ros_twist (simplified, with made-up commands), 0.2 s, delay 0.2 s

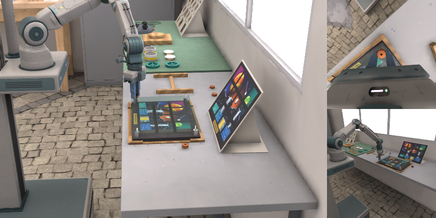R 508 -167 60, 0 0 -100, 55 84 0, 23. Base. Camera 499 -2001 822, 7 91 -41, 100 -7 0

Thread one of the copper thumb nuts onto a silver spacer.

twist: {linear: {x: 0.000, y: 0.000, z: 0.000}, angular: {x: 0.00, y: 0.00, z: -0.40}}
gripper: {position: 0.014}
cmd_vel: {linear: {x: 0.000, y: 0.000}, angular: {z: 0.00}}
